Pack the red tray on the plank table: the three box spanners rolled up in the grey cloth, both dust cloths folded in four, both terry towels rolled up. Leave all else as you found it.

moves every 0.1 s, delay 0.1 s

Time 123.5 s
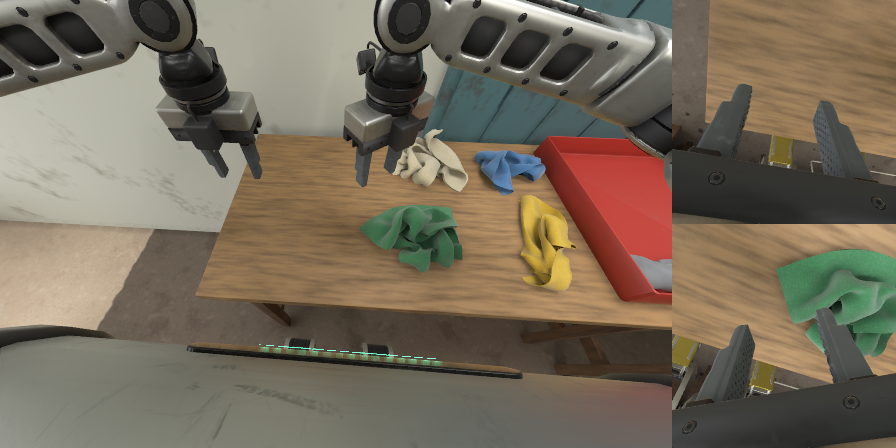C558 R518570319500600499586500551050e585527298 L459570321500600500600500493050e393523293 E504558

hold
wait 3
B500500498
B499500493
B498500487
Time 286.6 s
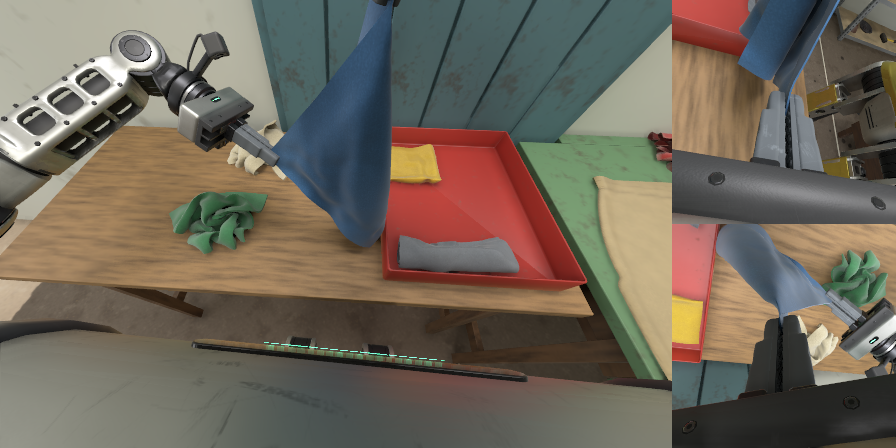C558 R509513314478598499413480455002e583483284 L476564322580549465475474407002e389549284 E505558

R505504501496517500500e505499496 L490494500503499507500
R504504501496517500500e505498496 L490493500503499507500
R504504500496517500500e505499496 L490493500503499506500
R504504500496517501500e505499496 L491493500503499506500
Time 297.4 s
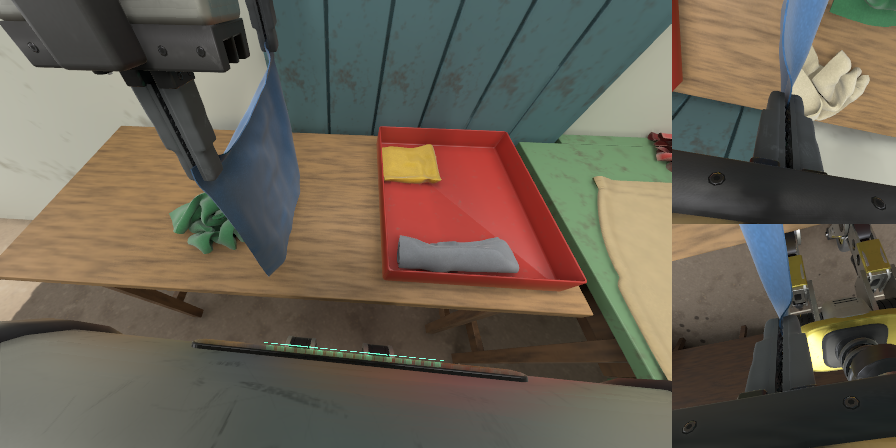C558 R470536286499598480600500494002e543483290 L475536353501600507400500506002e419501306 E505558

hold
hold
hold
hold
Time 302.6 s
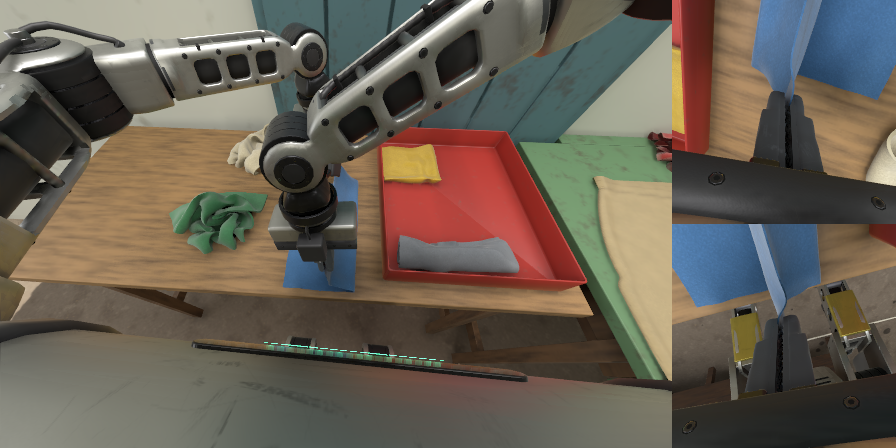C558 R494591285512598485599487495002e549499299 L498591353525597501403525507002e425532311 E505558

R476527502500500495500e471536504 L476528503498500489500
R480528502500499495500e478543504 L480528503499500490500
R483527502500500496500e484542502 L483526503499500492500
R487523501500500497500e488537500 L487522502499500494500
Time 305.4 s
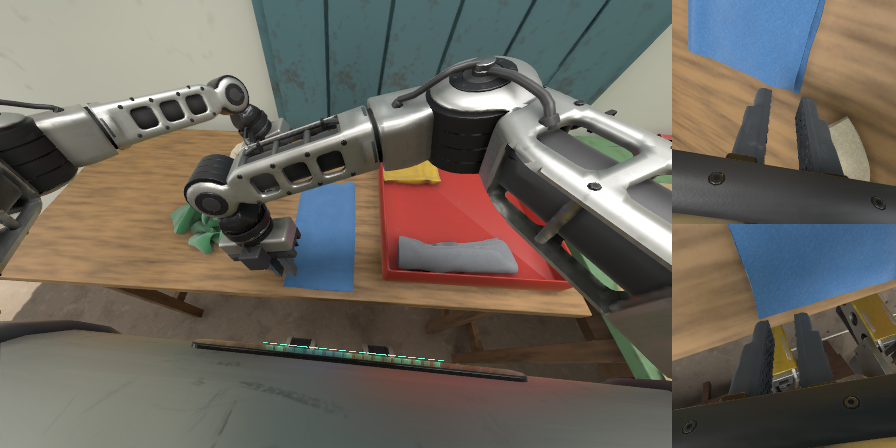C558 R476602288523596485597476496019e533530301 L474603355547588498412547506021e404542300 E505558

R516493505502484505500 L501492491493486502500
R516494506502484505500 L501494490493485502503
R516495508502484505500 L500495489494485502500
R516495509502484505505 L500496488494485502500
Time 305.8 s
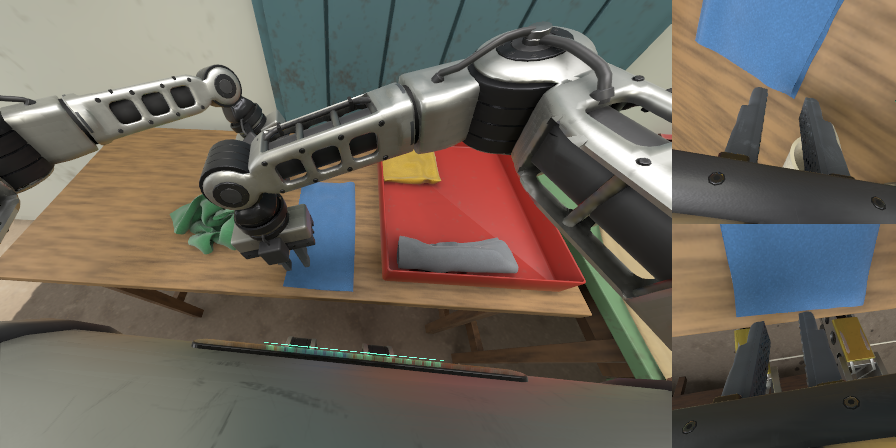C558 R482598290518598492597483516024e542526303 L473598351545589499412544484027e401540298 E505558

R515496510502483506500 L501497488493485501500e493492497
R514496510502483506500e524492501 L501497488493485501505e494494497
R514496511502484505500 L500497488494485502500e495496497
R514496512502484505504 L500497488494485502500e496497497
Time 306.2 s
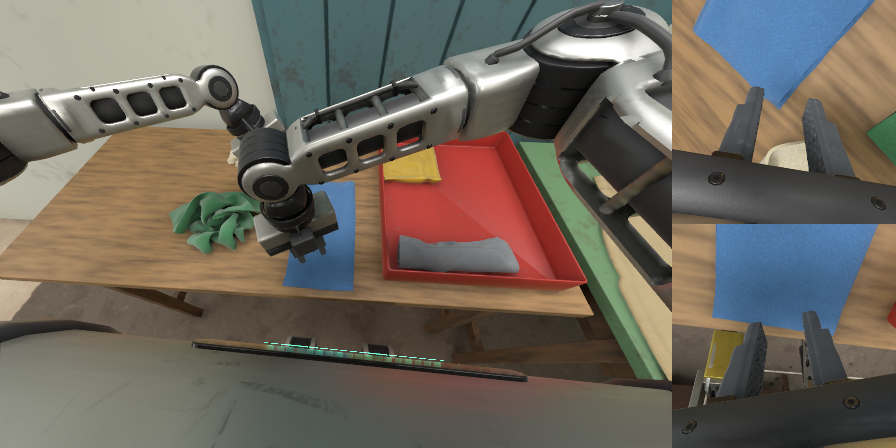C558 R488596293512599498593489536029e552523304 L473596347543590500416540464032e398537297 E505558

R514497512502484505500 L500497488494485502500e496497497
R514497512502484505503 L501498488493486502504e497497498
R513498512502484505500 L501498488493486502500e497497498
R513498513502484506500 L500498488494485502500e497497498
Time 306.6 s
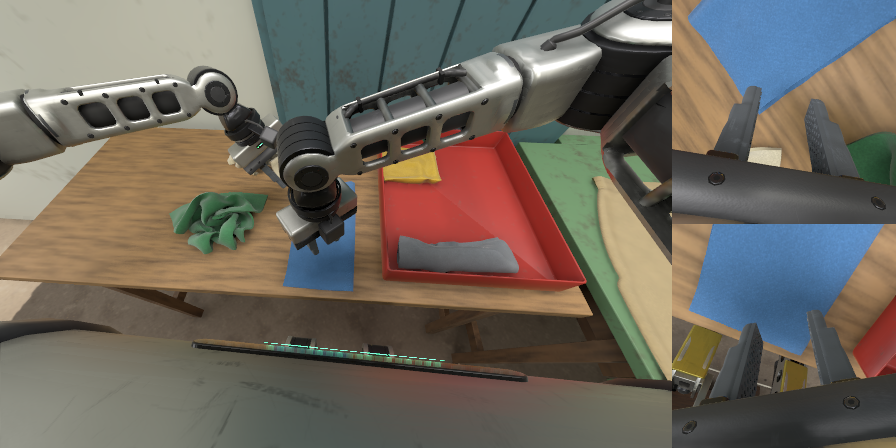C558 R495594299503600504580495559036e563521304 L474595341540592501427533440036e396536295 E505558

R513498513502484505500 L500498488494485502500e497496498
R512498513502484505504 L501498487493485501505
R512498513502484505500 L501498487493485501500
R512499512502484506500 L500499488494485502500
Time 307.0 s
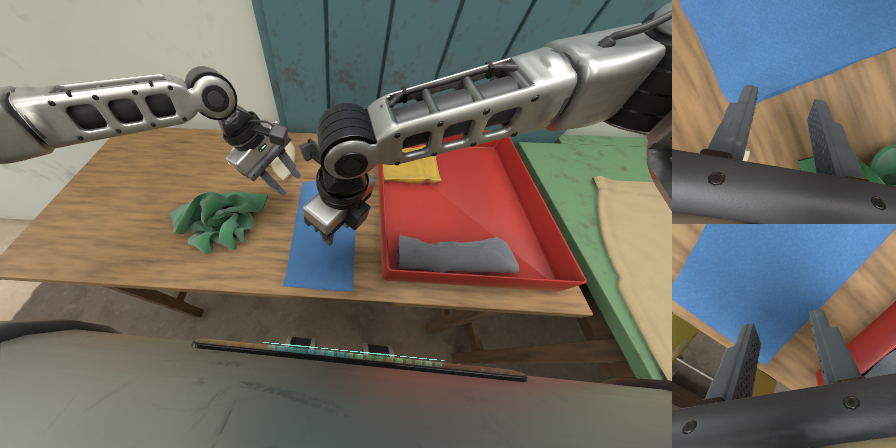C558 R500593305494600506564499577040e574521302 L474594336538593501441525423041e394534294 E505558

R512499513502484506500 L500499488494485502500
R512499513502484505505 L500499487494485502504
R512499514503484505500 L500499487493486502500
R511499514503483506500 L501499488493486501503
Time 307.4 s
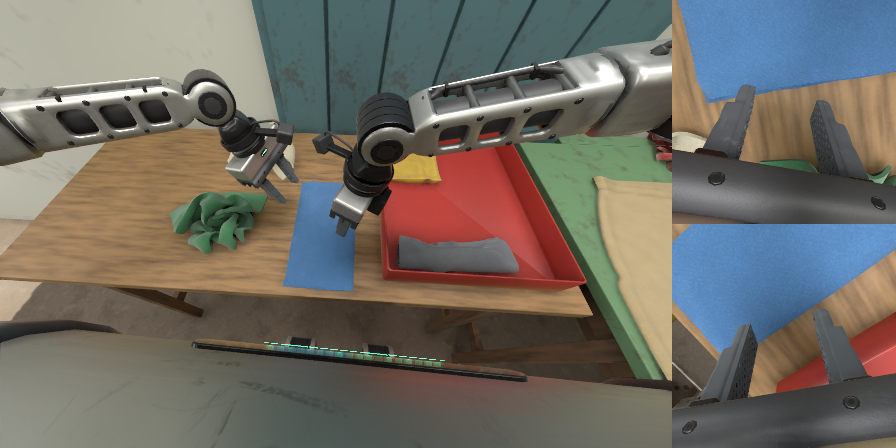C558 R505593310484598506544501590045e584522298 L474594330535594501460516410045e393534293 E505558

R511500514502483506500 L501500488494485501500
R511500513502484505505 L501500487494485502500
R511502513502484505500 L500502487493485502500
R510503512502485505500 L501502489494486502500e499498500
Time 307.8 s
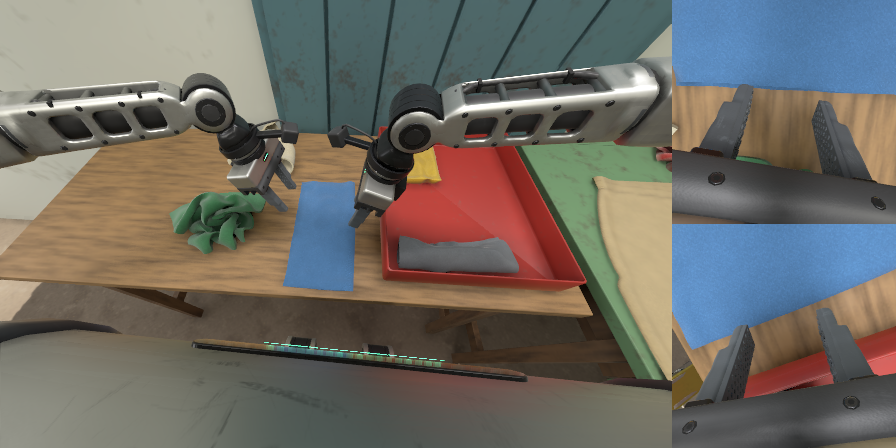C558 R510592316474597505521501598050e592524294 L474594325532595499480506402048e392533293 E505558

R507503508501490503500 L500502493496491501500e499496500
L500500497498497500505e500499500
L500500500
hold
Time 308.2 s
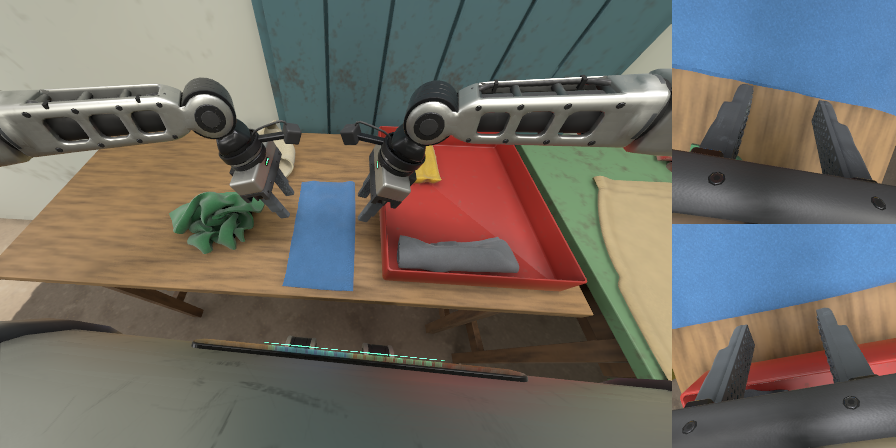C558 R513593319469595502506500600050e596526292 L474594322531595498494500400048e392533292 E505558

L500500501501501500497
L500500500
L500500500500500500500
L500500500
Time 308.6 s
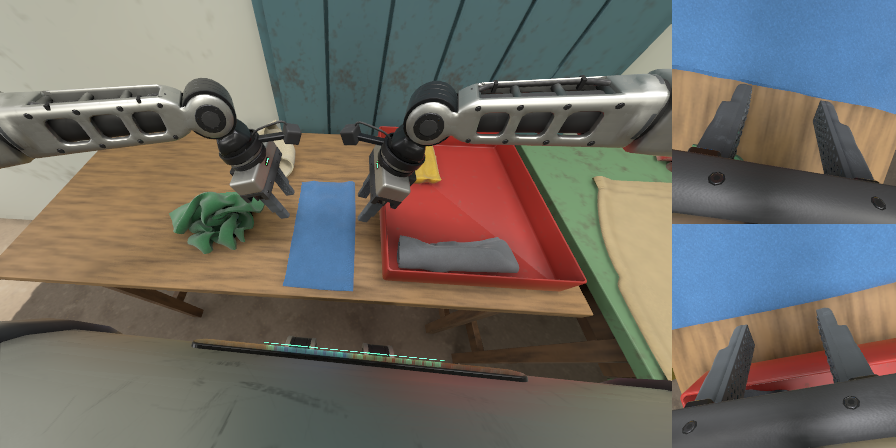C558 R513593319469595502506500600050e596526292 L474594322531595498493501400050e392533292 E505558

hold
R499501500 L500501500
R494506500500500498500 L504506499500500502500
R490512500500500496500 L508512499500500505500
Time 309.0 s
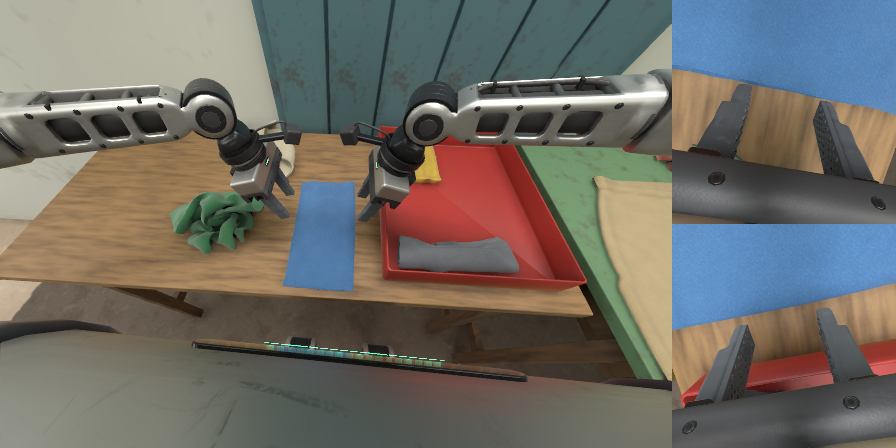C558 R513593319469595502506500600050e596526292 L474594322531595498493500400050e392533293 E505558

R488516500500500495500e481501511 L509516499500500506500
R489517500500500495500 L508517498500500505500
R490517500500501495500 L507517498501500505500
R492518500499501495500 L506517499501500505500
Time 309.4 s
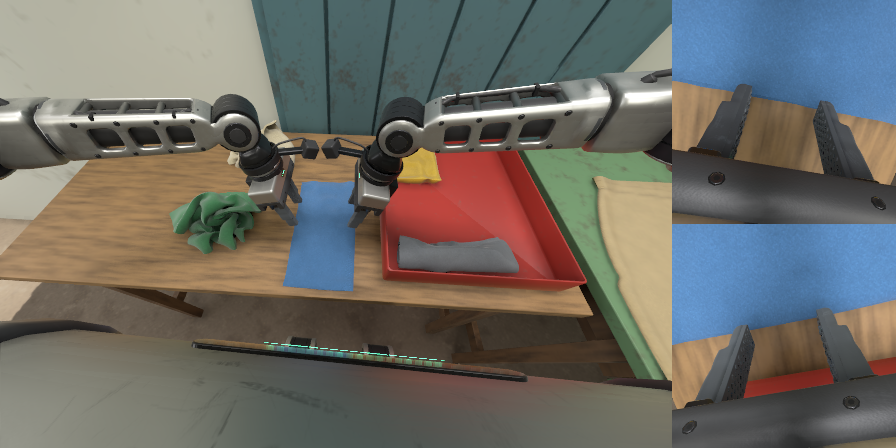C558 R508600319476597502506499600050e588527296 L478601321523597498493500400050e398535297 E505558

R493519500499500495500 L505517499501500505500
R494519500500500495500 L503518500500500505500
R496520500500500495500 L502518500500500505500
R498519500 L501517499
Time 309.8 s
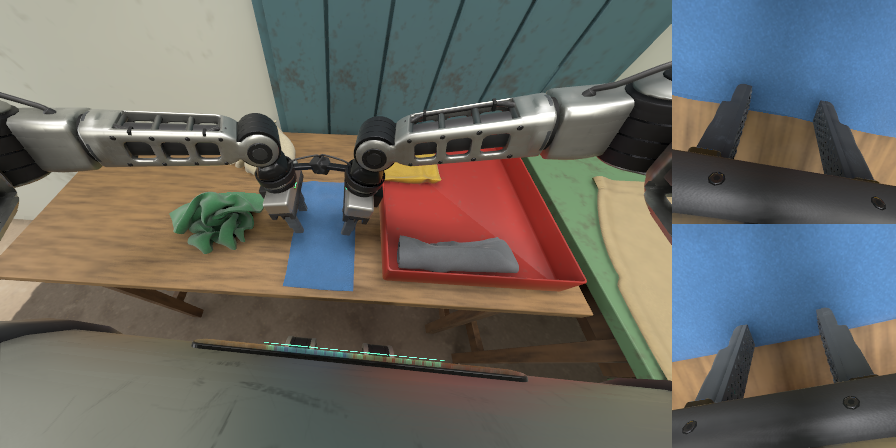C558 R505608319484599501507500600050e581531299 L480609321516599499493500400050e403538300 E505558

R499513500500500499500 L501512499
R500507499 L500507500500500501500
R500503500 L500503501
R500501500
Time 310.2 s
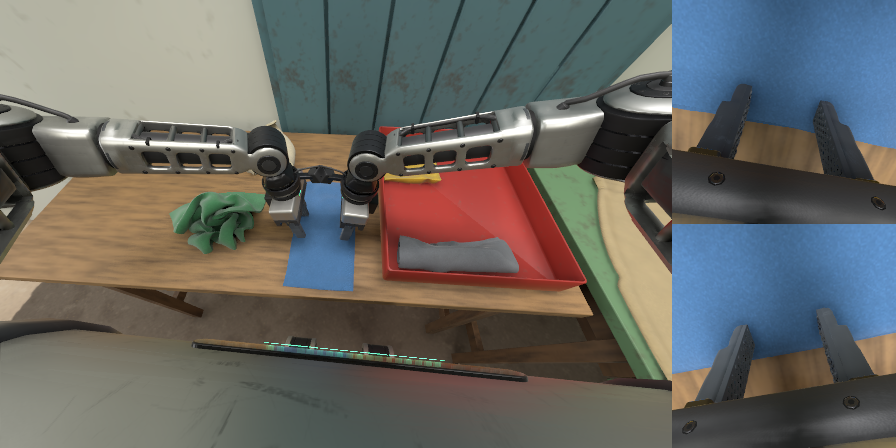C558 R505613319486599501507500600050e578534300 L480613321514599499493500400050e405541301 E505558

hold
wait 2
R500502500 L500502500
R500504500 L500504500
R500505500 L500505499
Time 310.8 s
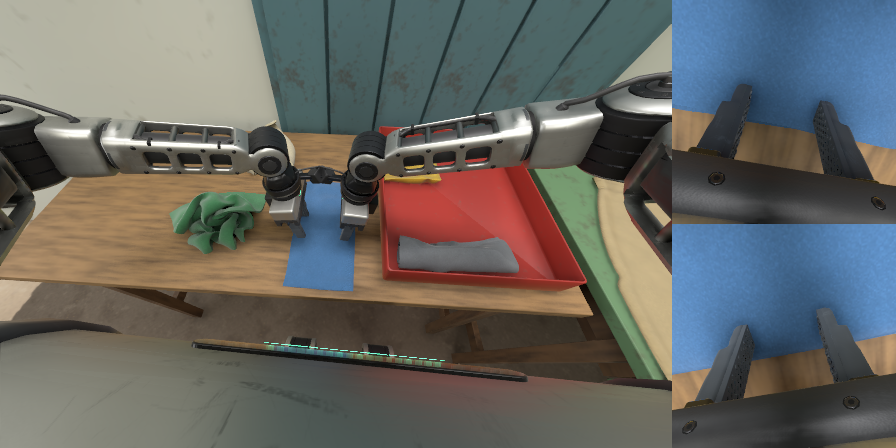C558 R505614319486599501507500600050e578534300 L480614321514599499493500400050e406541302 E505558

R500505500 L500504500
R500506500500500500497 L500505500
R500507500500500500509
hold
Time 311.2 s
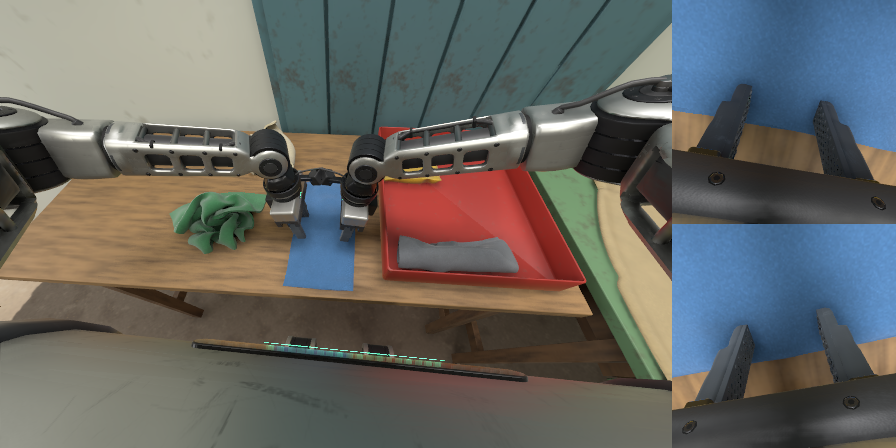C558 R505615319485599501507500600048e577535300 L480615321513599499493500400050e406542302 E505558

R500506500
hold
R500505500
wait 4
R500505500500500500493 L500505500500500499492
hold
hold
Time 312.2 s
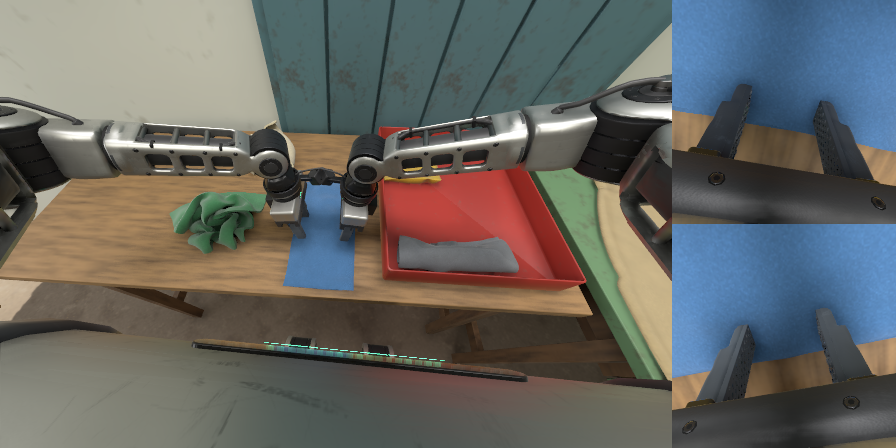C558 R505615319486599501507500600049e577535300 L480615321514599499493500400050e406542302 E505558

L500504499
R500505500500500500496 L500504499500500500496
L500505500
hold
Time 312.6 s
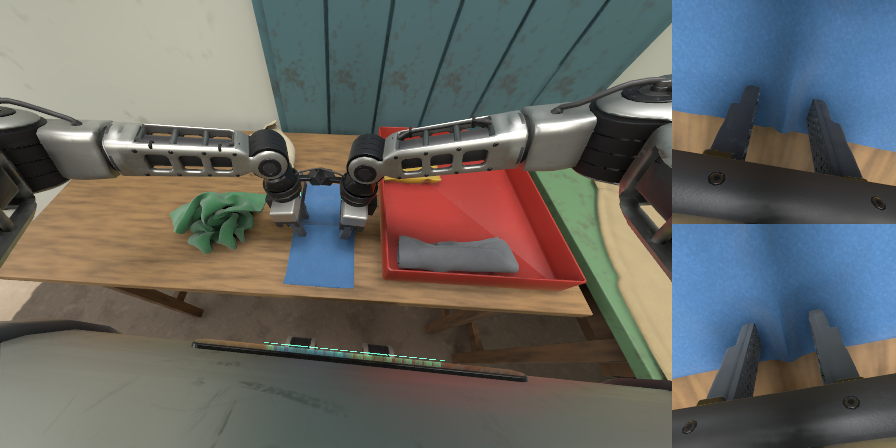C558 R504615319486599501506500600039e577535300 L480615321514599499493500400039e406542302 E505558

hold
R501504501500500500494 L499505500499500500494
R501505501
hold
R501505500
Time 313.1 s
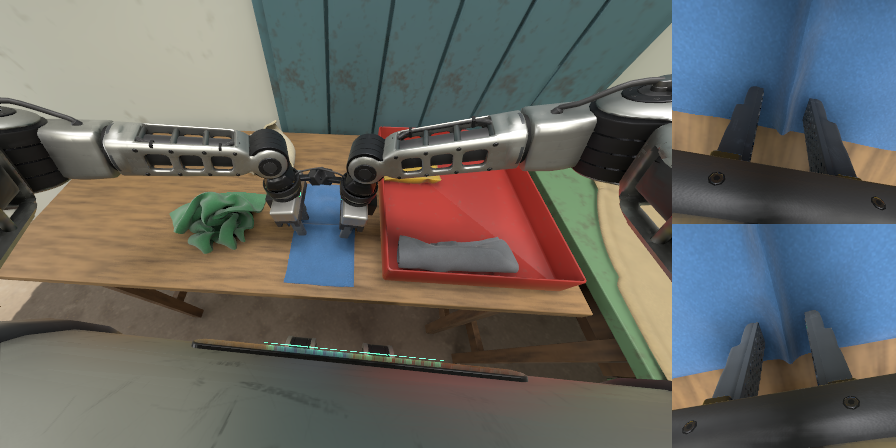C558 R504615319486599501506500600033e577535300 L480615321514599499493500400033e406542302 E505558

R501505500500501500495 L499505499500500500495
hold
hold
hold
R501505501500500499494 L500505500499499501495
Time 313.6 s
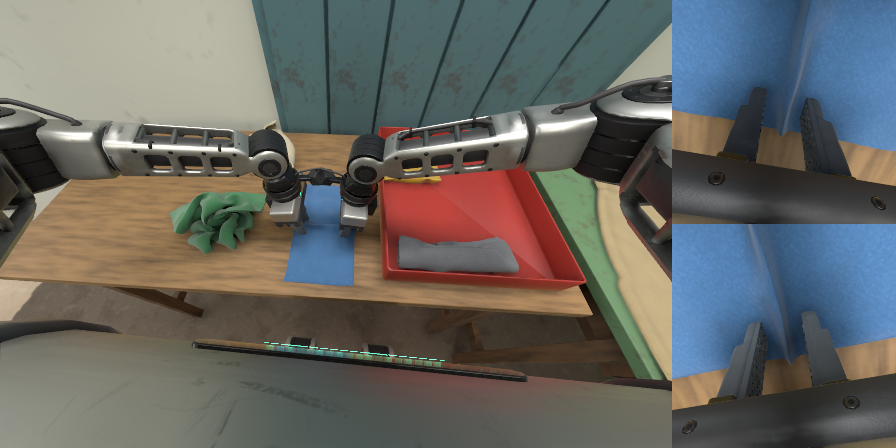C558 R504615319485599501507500600029e577535300 L480615321514599499493500400028e405542302 E505558

hold
R501505500500500500500 L499505500500500500500
hold
R501505500500500500495 L499505499500500500494
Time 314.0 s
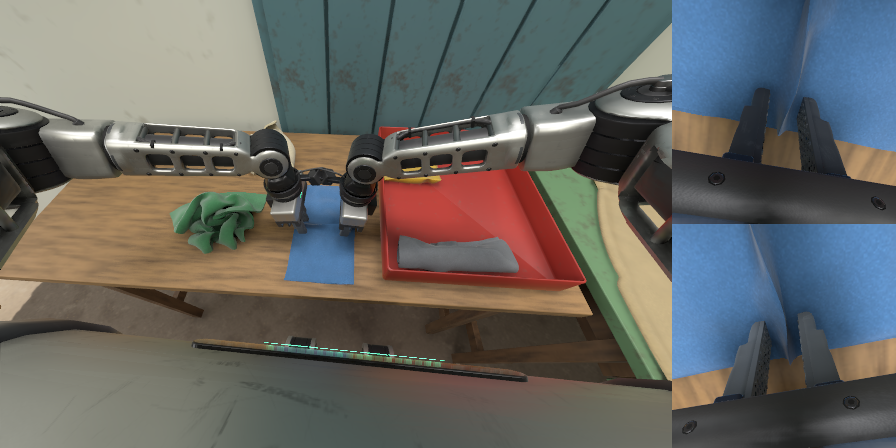C558 R504615319486599501507500600023e577535300 L480615321513599499494500400024e406542302 E505558

hold
hold
L499505499499500500500
R501505500500500500494 L499505499499500500495
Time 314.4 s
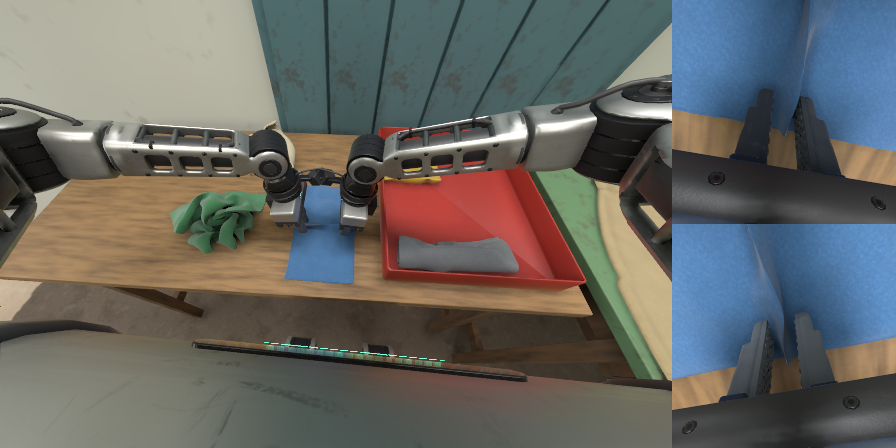C558 R504615319486599501507499600019e577535300 L480615321514599500493501400018e406542302 E505558

hold
hold
hold
R501505501499500500495 L500505499499500500494
hold
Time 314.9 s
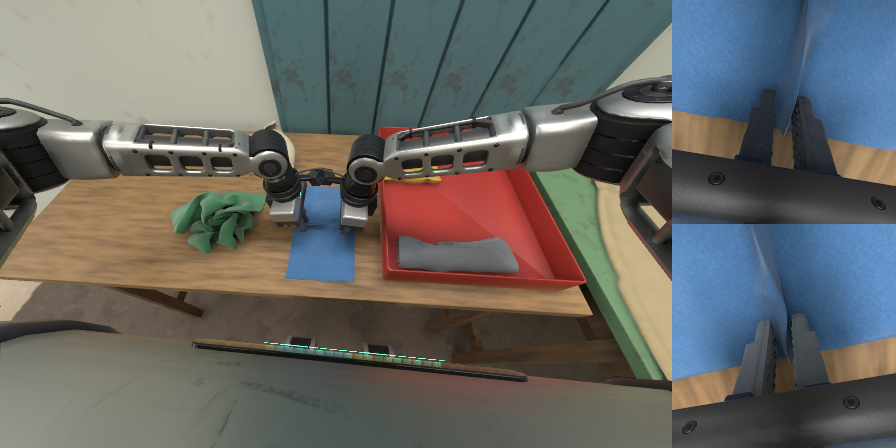C558 R504615319485599501506499600009e577535300 L480615321514599500493501400010e406542302 E505558

hold
R500501501 L500501501500500500500
hold
hold
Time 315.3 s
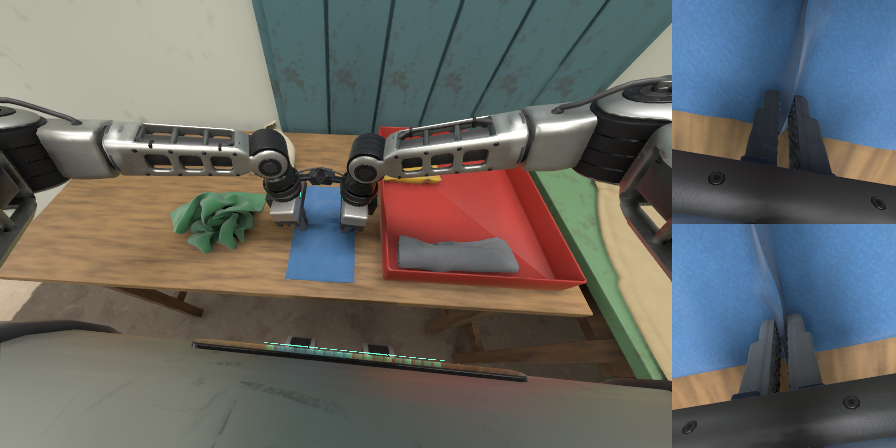C558 R504615319486599501506500600008e577535300 L480614321514599500493501400007e406541301 E505558

R500501500500500500505
R500501500 L500501500
R500501500500500500497 L500501500500500500503
R500501500500500500494 L500501500500500500495
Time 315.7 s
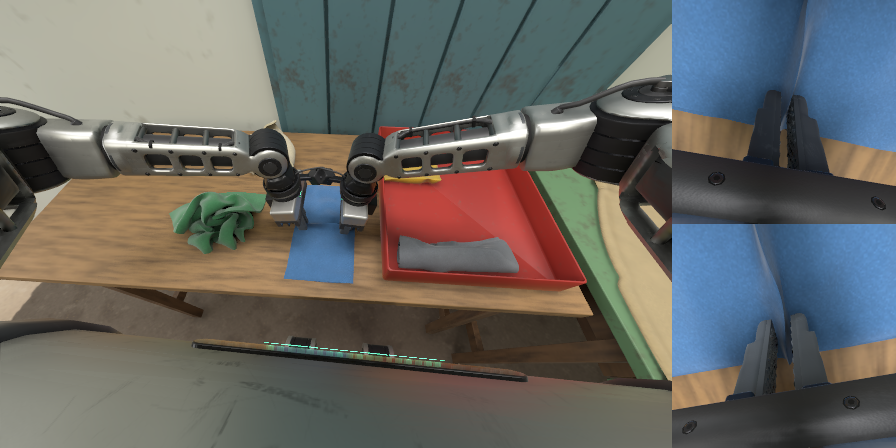C558 R504615319486599501506500600013e577535300 L480614321514599500494501400007e406542301 E505558

R500501500500500500495 L500501500500500500495
hold
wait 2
R500501500500500500490 L500501500500500500490
hold
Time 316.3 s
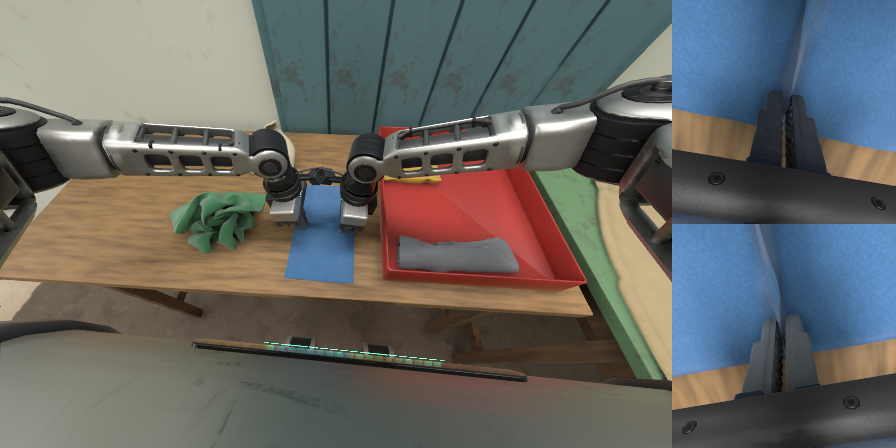C558 R504615319486599501506500600005e577535300 L480614321514599500494501400005e406542301 E505558

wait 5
R500495500 L500495499499500500500
R500488500 L500489499
R500481500 L500482500
R500478500 L500478500
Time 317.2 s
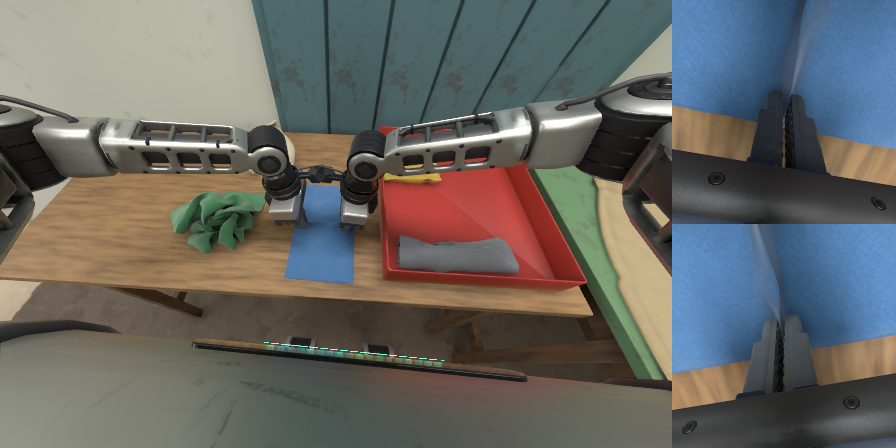C558 R504613319486599501506500600004e578534300 L480613321514599499494500400005e405541301 E505558

R500474501 L500474500
R500472500 L500472500
R500468500 L500469500
R500466500e502479500 L500466500e498492500
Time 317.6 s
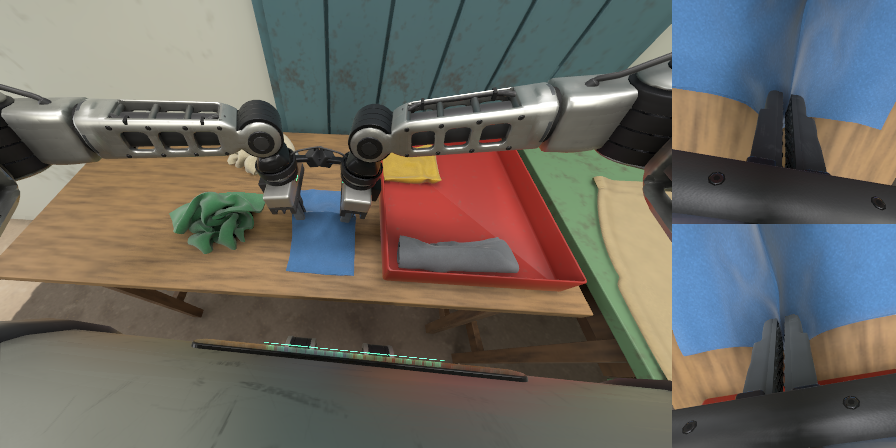C558 R504602319486599501506500600004e580529300 L480602321514599499494500400005e404536301 E505558

R500465500 L500465500e498482501
R500466500 L500466500e500479502
R500465500 L500465500e499479501
R500466500 L500466500
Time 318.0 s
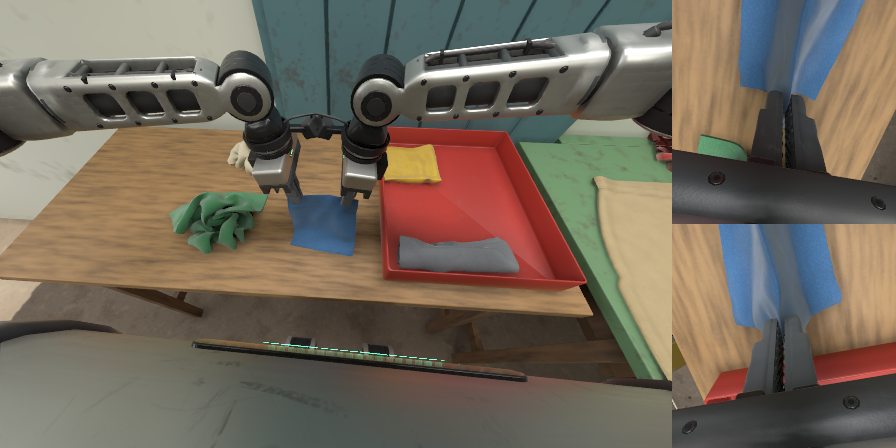C558 R504587319485599501506500600004e581520299 L480587321514599499494500400005e403529302 E505558

R500466500 L500466500
R501467501 L501467500
R504470504503501499500 L505470503502500496500
R510475507506501499500 L511474507505500493500
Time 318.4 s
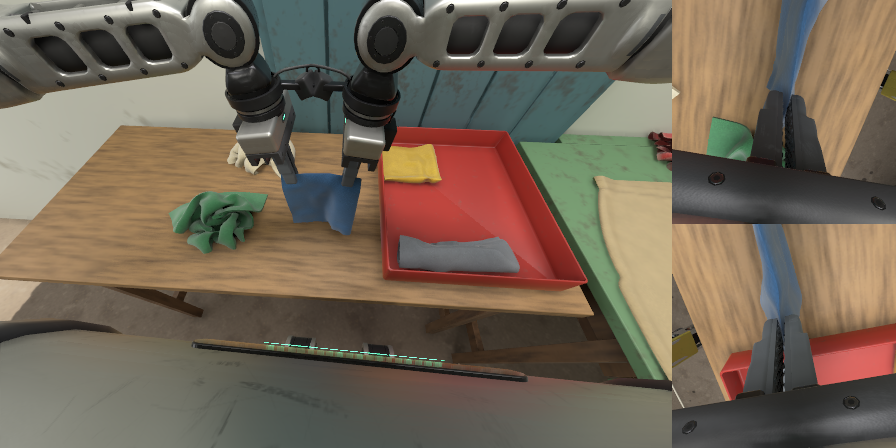C558 R505574319485599501506500600004e582513298 L480574321514599499494500400005e403522302 E505558

R519481513509501499500 L519481513508500494500
R527486518510501500500e521490488 L528487518510499497500
R528493519509501500500e522495488 L529493519510499499500
R524497517507500500500e518499490 L524497517508499499500
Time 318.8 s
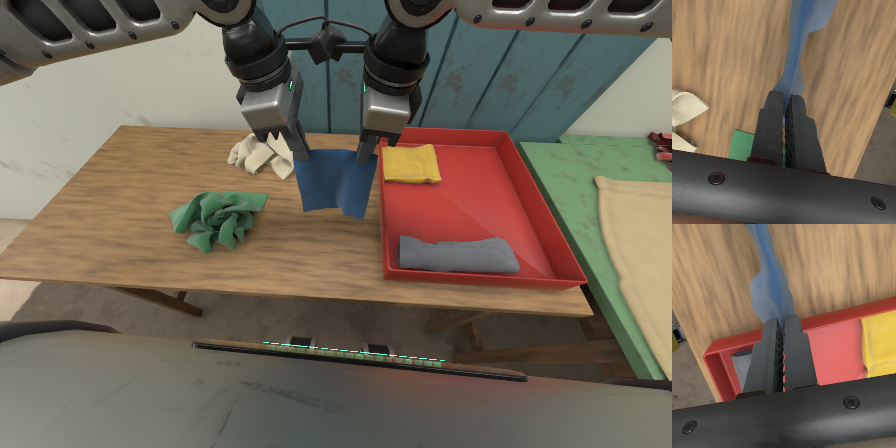C558 R512563324487598513508488599004e588508294 L488563326521597509495511401005e407519304 E505558

R521500515506500499500e515500491 L521499516506499499500
R521499515506500499500 L521499515506500499500
R522499516506501499500 L522499515507500500500
R523500516506501500500 L522500516507499500500
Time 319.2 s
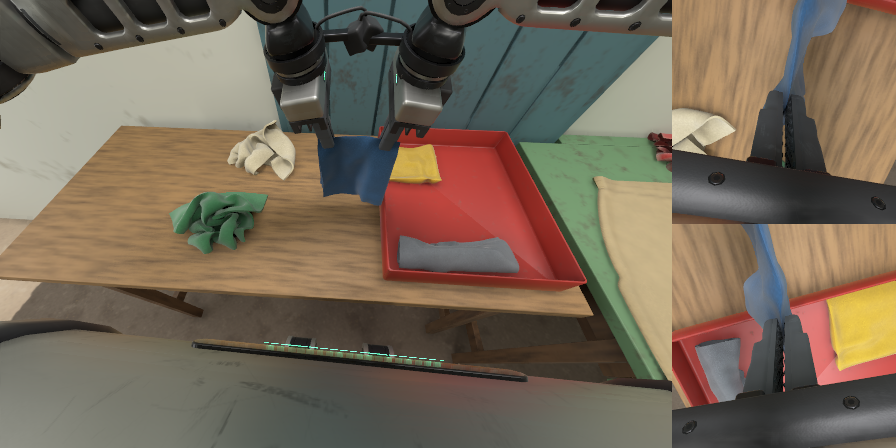C558 R521563330487597521508480598004e595508290 L497563332522596518496519402005e415518308 E505558

R523500516506501500500 L523500516506499499500
R523500516506500500500 L523500516506500499500
R522500516506500499500 L522500516506500499500
R522500516506501499500 L522500516506499499500
